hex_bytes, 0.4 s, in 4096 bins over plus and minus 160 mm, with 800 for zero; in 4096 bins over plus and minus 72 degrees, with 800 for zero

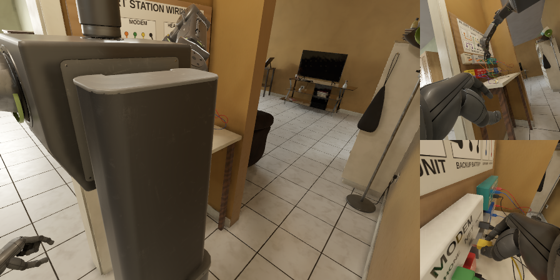R -263 324 1049, -39 81 43, 75 1 66, 4, tips 12 28 105, 14 50 107, 5 38 53, -9 36 47, -18 35 42. L -402 555 394, 59 63 51, 2 61 -79, 17, tips 12 -19 104, 13 -60 106, 6 -37 62, -8 -34 55, -18 -33 50. Base. Camera 1386, 3 44 90, 100 -7 0

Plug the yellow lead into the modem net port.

821807818800800800FFF80E7FF801800800800800800800800800800800800800800800800800800800CAE800800800800800800800800800800800800800800800800800800
